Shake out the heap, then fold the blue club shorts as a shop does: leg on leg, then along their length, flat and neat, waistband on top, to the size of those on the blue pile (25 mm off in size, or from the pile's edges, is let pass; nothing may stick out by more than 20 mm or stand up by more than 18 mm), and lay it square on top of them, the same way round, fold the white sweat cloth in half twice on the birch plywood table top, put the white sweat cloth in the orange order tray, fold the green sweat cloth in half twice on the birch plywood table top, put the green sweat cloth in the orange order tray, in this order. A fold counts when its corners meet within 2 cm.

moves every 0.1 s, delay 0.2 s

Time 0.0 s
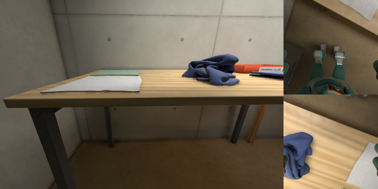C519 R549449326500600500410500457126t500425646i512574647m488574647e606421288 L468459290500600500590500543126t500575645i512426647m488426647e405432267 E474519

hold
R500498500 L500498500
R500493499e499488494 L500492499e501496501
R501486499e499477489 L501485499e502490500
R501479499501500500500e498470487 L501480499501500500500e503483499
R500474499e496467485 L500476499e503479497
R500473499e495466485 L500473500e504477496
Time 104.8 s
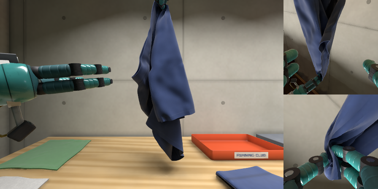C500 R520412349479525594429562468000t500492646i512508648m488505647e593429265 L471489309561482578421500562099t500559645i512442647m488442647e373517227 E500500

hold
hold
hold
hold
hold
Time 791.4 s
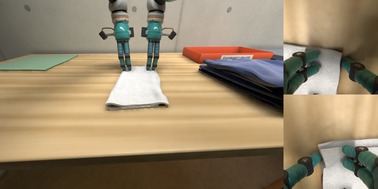C532 R509533360492599489506489401029t500478646i512524647m488524647e552470302 L485533359509599489496511599031t500524646i512475647m488477647e439470303 E500532

Rt500506500i500495500m500495500 Lt500495500i500505500m500505500
R500503501t500506500i500495500m500495500 Lt500495500i500505500m500505500
Rt500506500i500495500m500495500 Lt500495500i500506500m500506500
Rt500506500i500495500m500494500 Lt500495500i500506500m500506500
Rt500506500i500495500m500494500 Lt500495500i500506500m500506500
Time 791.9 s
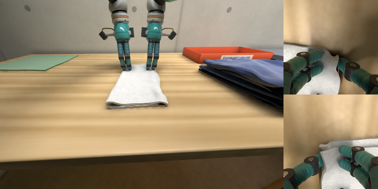C532 R509533360492599488506489401015t500487646i512519647m488518647e551470302 L485533359509599489496512599019t500517646i512481647m488482647e440470303 E500532

Rt500506500i500494500m500494500 Lt500494500i500506500m500507500
Rt500507499m500493499 Lt500494499i500506499m500507499
R501502501t500507499i500499500m500492499 Lt500494500i500507499m500508499
Rt500504498i500497499m500496498 Lt500494500i500507499m500508499
Rt500515493i500488496m500487495 Lt500494500i500502500m500503499
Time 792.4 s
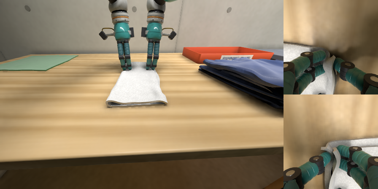C532 R509533360492599488506489401006t500493647i512517647m488514648e552469303 L485533359509599488496512599007t500510646i512485647m488488648e440470303 E500532

R500503502t500526484i500479491m500478489 L499503501t500487494i500512496m500512495
Rt500532478i500473488m500472486 Lt500475486i500522491m500522490
Ri500475488 L499503501t500468478i500529486m500529485
hold
hold
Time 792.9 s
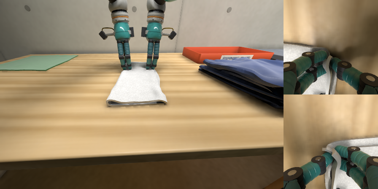C532 R509533360492599488506489401000t500496646i512513646m488513647e551469303 L485533359509599489496512599000t500507646i512488647m488491647e439470303 E500532

R501498500501500499500 L499497500501500500500t500470479i500526487
R501492498503500499500 L498492498502500500500
R501486495505501500500 L498486495504499500500
R501481492506501500500 L499481492506499500500
R501480489506501500500 L499480489506500500500
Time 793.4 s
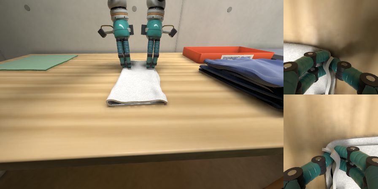C532 R509529359492599492506493400000t500496646i512512646m488513647e558468303 L485529358509599492496509600000t500506646i512490646m488492647e434468303 E500532

R500481487506501501500 L499481487506500500500
R500483485507500501500 L500483485507499500500
R500485483507500500500 L500485483507499500500
R500488485505501500500 L500489485505499501500
R500492489503501501500 L500493489503500501500
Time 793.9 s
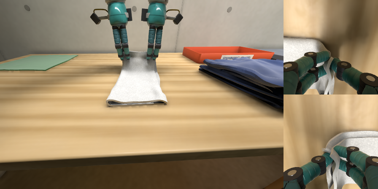C532 R509520351492600506505506400000t500495646i512512646m488512647e572463302 L485519350509599505494495600000t500506646i512490646m488492647e421463300 E500532

R501496494502500500500 L500497494502500500500
hold
Lm500525486
hold
R500500499 L500499499
